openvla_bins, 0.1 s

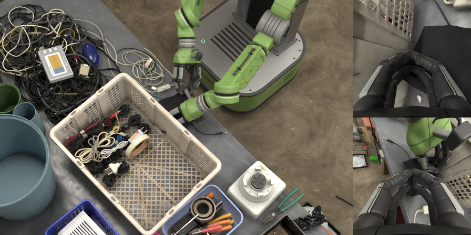R 36 -90 1958, 0 99 13, -86 6 -50, 0, tips 18 -5 147, 18 5 148, -18 7 149, -18 -7 149. L -33 14 1928, -76 37 53, 47 -25 85, 0, tips 18 3 148, 18 -7 148, -18 -5 148, -18 5 148. Camera 1795, 1 -41 -91

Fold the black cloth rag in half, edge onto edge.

127 129 128 128 128 128 0 128 128 128 128 128 128 128 128 128 128 128 128 128 128 126 124 129 130 0 128 128 128 128 128 128 128 128 128 128 128 128
